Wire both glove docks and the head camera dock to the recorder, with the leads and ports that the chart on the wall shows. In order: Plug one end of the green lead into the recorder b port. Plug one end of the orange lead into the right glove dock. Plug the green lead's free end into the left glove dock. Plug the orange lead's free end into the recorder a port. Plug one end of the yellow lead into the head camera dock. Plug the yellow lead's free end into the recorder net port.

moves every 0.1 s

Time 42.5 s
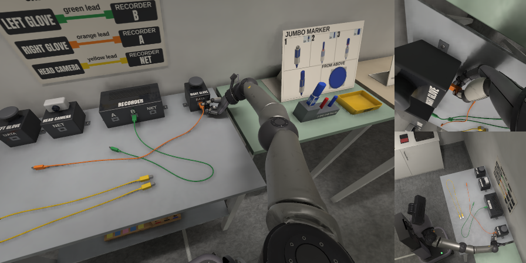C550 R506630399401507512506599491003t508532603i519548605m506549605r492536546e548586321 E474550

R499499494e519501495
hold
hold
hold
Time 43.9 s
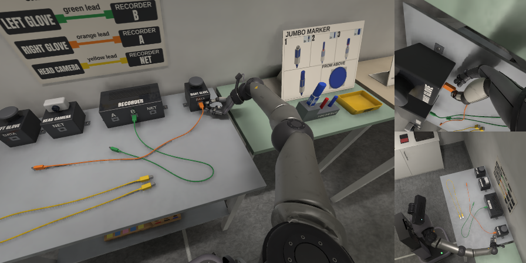C550 R512628397401508513507599492018t510526604i520555605m507556605r492536548e556585319 E474550

R507465484506498484500m499502500r500498506
R496467480509497474500t502497500i500501500m499500500r500499505
R486474478512496466500r500500504
R478482477515495463500
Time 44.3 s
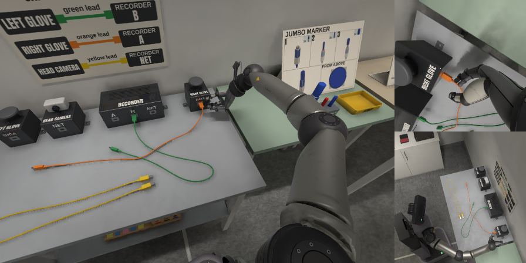C550 R511619392406532511533595501023t512522604i520557605m506558605r492534554e567576315 E474550

R474488477516493462500
R471493476517491463500r500500501
R471495474518489463500
R471497472519487464500
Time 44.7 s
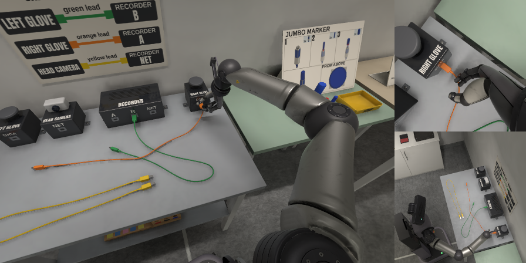C550 R503619384424564511565573520023t512521604i520557605m506558605r492534555e568569314 E474550

R473498469520484466500
R474499466521482469500
R476500463521479472500
R478500460521476474500
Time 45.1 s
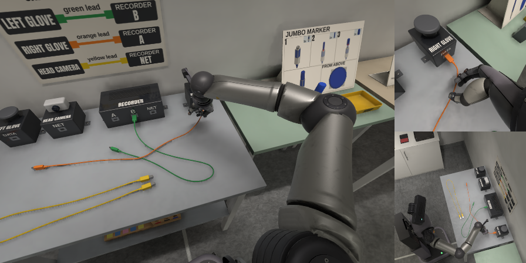C550 R497619374446583515578542547023t512521604i520557605m506558605r492534556e564564316 E474550

R480501457521473478500
R481503455520470481500e504500498
R482505453519468486500
R484507453517466489500
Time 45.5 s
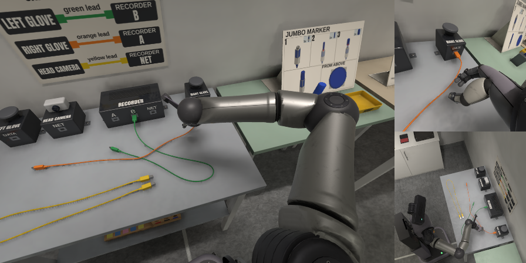C550 R491620361458589519564514575023t512521604i520557605m506558605r492534556e565563315 E474550

R486508458514468493500
R489509465510471496500
R492509474506477498500
R494509483504482499500
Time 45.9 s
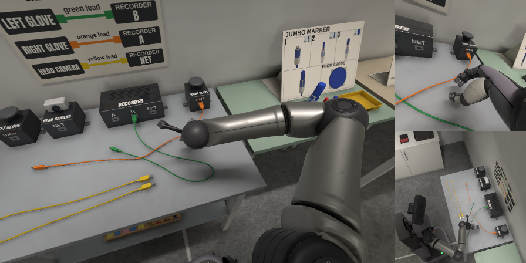C550 R488623351458589516540502592023t512521604i520557605m506558605r492534556e569565313 E474550

R496508490
R497506495
R499504498
R499502499500499500500
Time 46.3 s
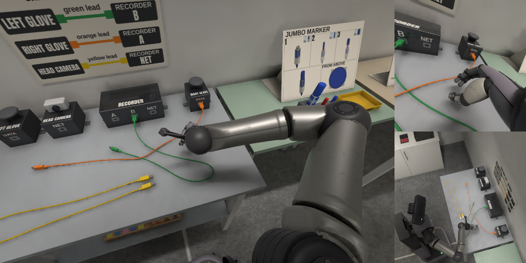C550 R487625350457589515533501594023t512521604i520557605m506558605r492534556e570566312 E474550

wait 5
R499499500
hold
hold
hold
B501503500
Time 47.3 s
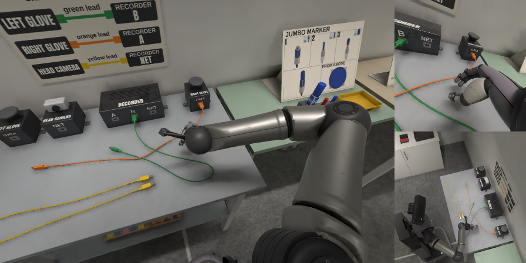C550 R487625350457589514533501595023t512521604i520557605m506558605r492534556e570566312 E474550

B505512500
B510525500
B514538500
B518548500
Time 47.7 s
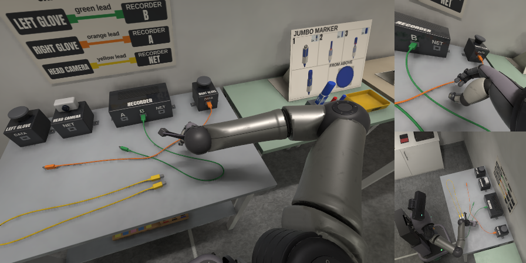C550 R487625349456589514533501595023t512521604i520557605m506558605r492534556e572566313 E474550

B521556500
B523560500
B523560500
B522559501
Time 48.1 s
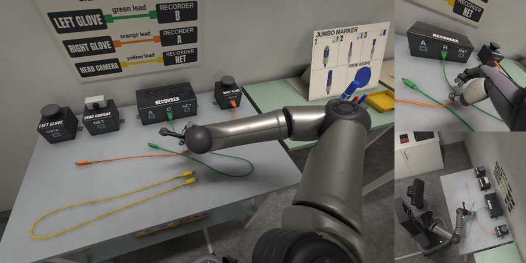C549 R488625351457589515533500595023t512521604i520557605m506558605r492534556e575566316 E474550

B520552500
B517543499
B512531499
B506517500
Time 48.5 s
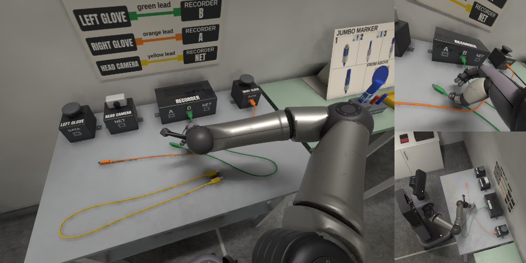C549 R488625350457589515533500594023t512521604i520557605m506558605r492534556e573566313 E474550

hold
hold
hold
hold
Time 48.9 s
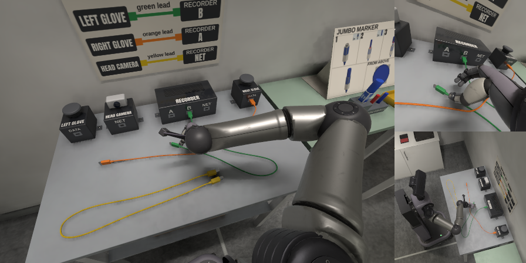C550 R487626350456589514533501595023t512521604i520557605m506558605r492534556e570566312 E474550

hold
hold
hold
R495505502
R491512504
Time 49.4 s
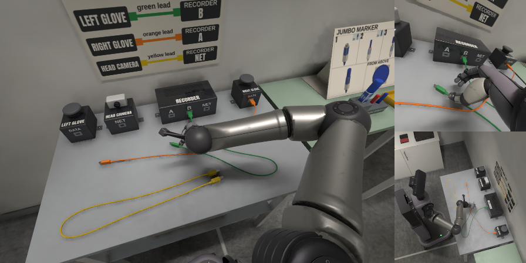C550 R487626350457589514533501595023t512521604i520557605m506558605r492534556e570566313 E474550

R487520506
R485525507
R486526506
R489524504
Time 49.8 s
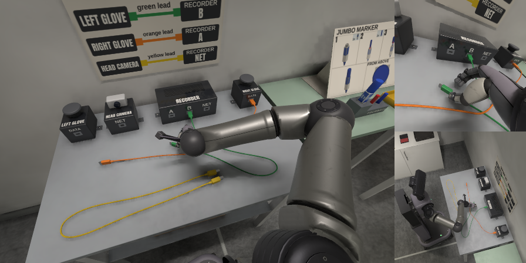C550 R483632352457589514533501595023t512521604i520557605m506558605r492534556e565567316 E474550

R492519502
R495514501
hold
R499504500
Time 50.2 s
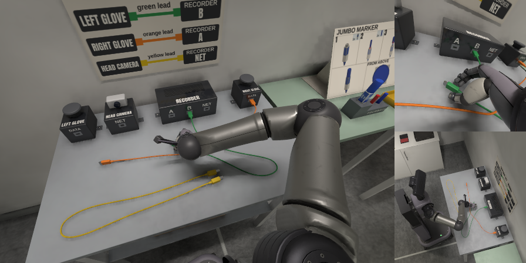C550 R481638353457589514533501595023t512521604i520557605m506558605r492534556e561569318 E474550

hold
hold
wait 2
Rt500505500i500495500m500495500
R499499499
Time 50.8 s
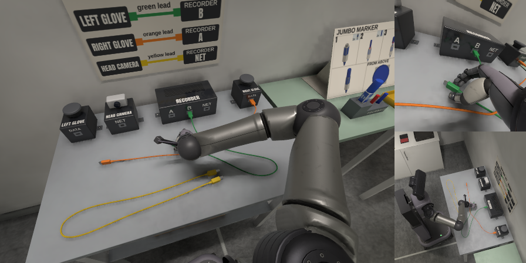C550 R481638353457589515533501595020t512523604i520555605m506556605r492534556e561569318 E474550

Ri500495500
Rt500504500i500495500m499495500
Rt500504500i500495500m500495500
Rt500504500i500495500m500495500
